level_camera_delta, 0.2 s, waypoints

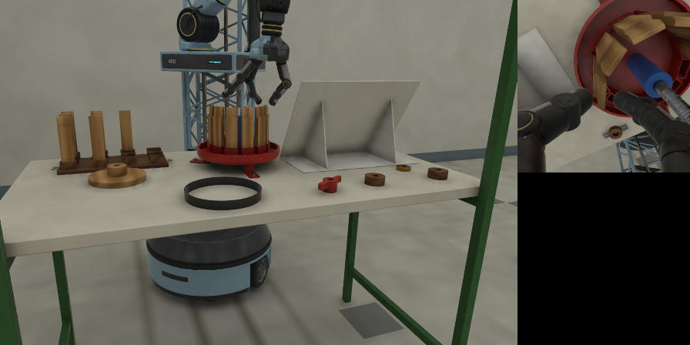R 22 110 1196, -7 100 1, -98 -7 18, 21, tips 0 -23 176, 30 114 166, 0 20 178, -30 117 164. Base. Camera 1063, 0 28 96, 100 -2 0

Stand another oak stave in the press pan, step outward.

R491440497501499500501t500500500i500505496m500501500r500506494 B500500500
